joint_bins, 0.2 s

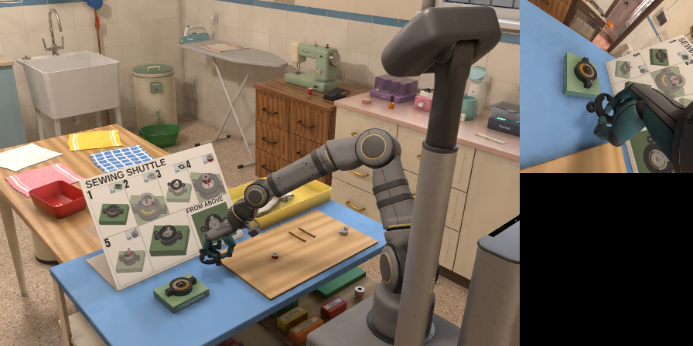R joints 31 34 56 107 -21 20 -20, 502 190 66, 2 -1 -100, 66 75 0, 2, tips 15 28 91, 15 48 92, 5 37 53. Torso joints 534. Base. Camera -454 842 833, 70 -58 -41, -64 -77 0

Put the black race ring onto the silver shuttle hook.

78 107 81 133 123 115 181 0 128 128 128 128 128 128 128 128 128 128 128 128 128
